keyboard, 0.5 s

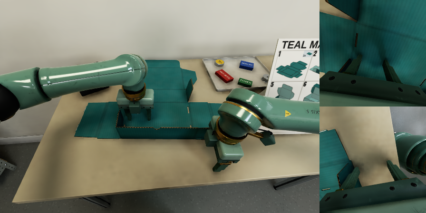R 164 436 180, 0 100 -1, -1 -1 -100, 79. L -75 440 321, 0 100 0, 100 0 0, 60. Base. Head 0 50. Camera 455, 0 77 64, 100 0 0

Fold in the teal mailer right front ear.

R> a6 w36 L> x1
